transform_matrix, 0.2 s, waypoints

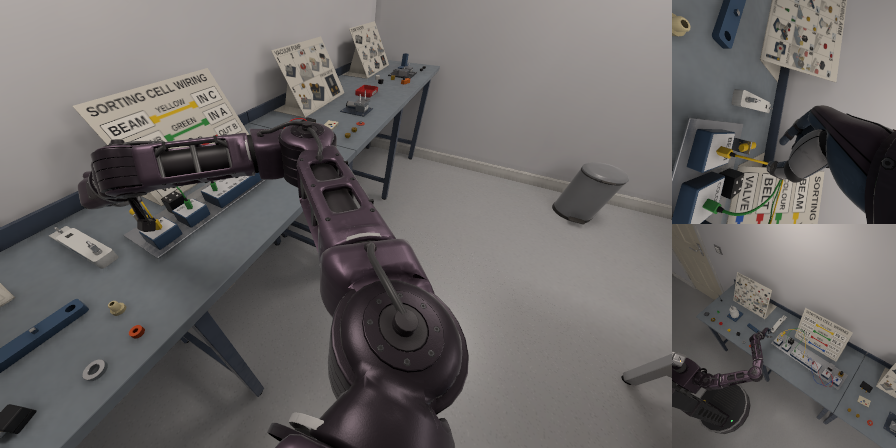R 629 -290 168, 45 -57 -68, 80 60 2, 15, tips 13 20 105, 13 59 105, 5 36 62, -8 33 55, -18 32 50. Base. Head -68 44. Camera 82 -79 493, 27 -67 -70, -93 -38 0
matrix: -0.396 0.798 0.455 0.629 0.554 0.602 -0.575 -0.290 -0.732 0.024 -0.681 0.168; gripper: 0.015; thumb: 0.013 0.020 0.105; index: 0.013 0.059 0.105; middle: 0.005 0.036 0.062; ring: -0.008 0.033 0.055; little: -0.018 0.032 0.050
base: 0.000 0.000 0.000
head: -1.186 0.768

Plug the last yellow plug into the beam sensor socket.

matrix: -0.397 0.798 0.452 0.629 0.554 0.602 -0.576 -0.290 -0.732 0.022 -0.681 0.225; gripper: 0.016; thumb: 0.013 0.019 0.104; index: 0.012 0.058 0.106; middle: 0.005 0.037 0.062; little: -0.017 0.032 0.050
